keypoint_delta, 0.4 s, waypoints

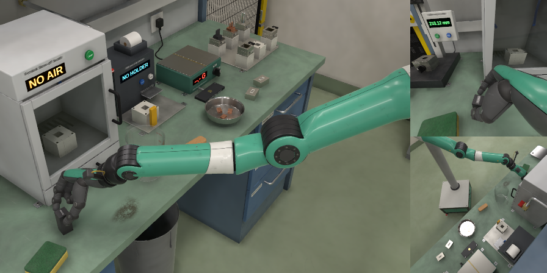R -347 903 815, -43 83 -36, -65 0 76, 24, tips 21 27 153, 22 89 155, 8 54 93. Camera 973, 2 61 79, 100 -4 0

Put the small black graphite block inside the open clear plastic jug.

R500500500494501508508501492t500507500i501491500m500500501
